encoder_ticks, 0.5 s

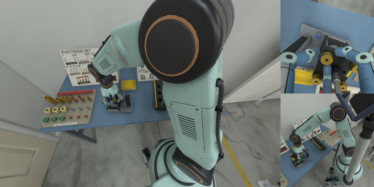R joints -27 16 108 -4 50 -25, 395 204 1009, -1 0 -100, 58 81 -1, 36, tips 0 -26 146, 23 13 146, -22 13 146. Torso joints 280. Base. Head -24 54. Camera 39 180 1520, 53 -24 -81, -41 -91 0
1739,2232,3272,1997,2617,1769,36,0,-26,146,23,13,146,-22,13,146,280,0,0,2048,1775,2666

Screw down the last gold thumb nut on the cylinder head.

1739,2231,3272,1997,2617,1771,20,0,-18,146,15,8,146,-15,8,146,280,0,0,2048,1775,2666
